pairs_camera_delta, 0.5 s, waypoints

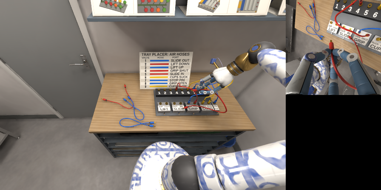R 308 -29 600, -47 50 73, 86 43 26, 6, tips 0 -15 149, 9 1 147, -6 6 147. Base. Head 0 50. Camera 735, 0 -64 -77

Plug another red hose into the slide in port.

position x=-5 y=-69 z=-59 rotation rx=-0.4 ry=+0.8 rz=-2.0 grip=-6 thumb thumb_x=+0 thumb_y=+4 thumb_z=-1 index index_x=-6 index_y=-6 index_z=-4 middle middle_x=+0 middle_y=-1 middle_z=+0 | base forward=+0 left=-1 turn_left=+0.0 | head pan=-0.2 tilt=-0.1
